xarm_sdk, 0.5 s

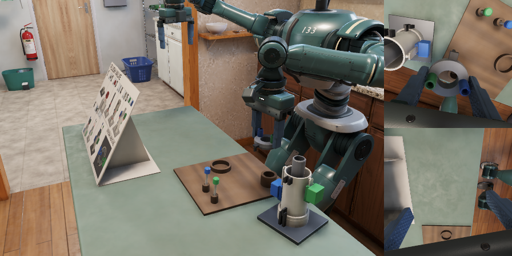R 473 -219 333, 0 1 -100, -97 -24 0, 110. L 446 330 185, -1 -2 -100, 20 -98 2, 58. Base. Camera 887 956 546, -34 -85 -40, -93 38 -3
right.set_servo_cartesian([473.2, -219.3, 332.8, -179.8, 0.4, -76.0])
right.set_gripper_position(850)
left.set_servo_cartesian([446.3, 330.2, 185.1, 178.9, 0.5, 11.4])
left.set_gripper_position(451)
base.move(0.0, 0.0, 0.0)

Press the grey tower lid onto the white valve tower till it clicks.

right.set_servo_cartesian([473.4, -219.5, 332.6, -179.9, 0.4, -76.0])
left.set_servo_cartesian([428.3, 428.3, 214.6, 179.2, 1.0, 16.9])
left.set_gripper_position(376)
base.move(-0.1, 0.1, 0.0)
